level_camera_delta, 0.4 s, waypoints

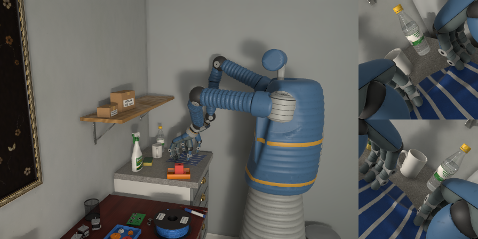R 97 729 2214, 0 100 0, -97 0 23, 62, tips 26 31 198, 37 119 200, 7 119 200, -22 120 194. L 27 727 2044, 0 100 0, 84 0 -55, 62, tips 26 -31 198, 37 -119 200, 7 -119 199, -22 -120 193. Camera 1637, 0 21 98, 100 0 0

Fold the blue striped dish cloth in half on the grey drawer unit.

R500513500500500500501t500500500i500500500m500500500r500500500 L499513500500500500500t500500500m500500500r500500500
